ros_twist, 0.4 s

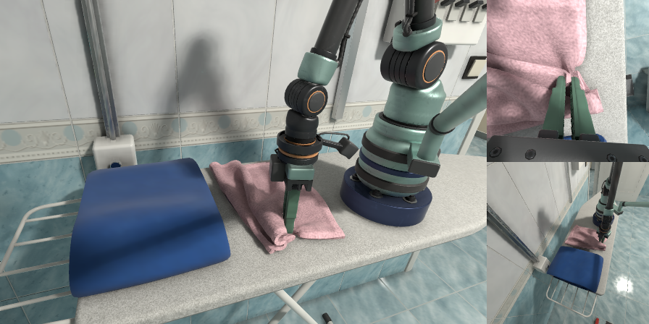R 155 201 904, -1 -1 -100, -45 89 -1, 7. Camera 69 610 1244, 36 -81 -47, -90 -43 5

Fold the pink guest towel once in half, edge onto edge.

twist: {linear: {x: 0.000, y: 0.001, z: 0.000}, angular: {x: 0.00, y: -0.01, z: 0.00}}
gripper: {position: 0.011}
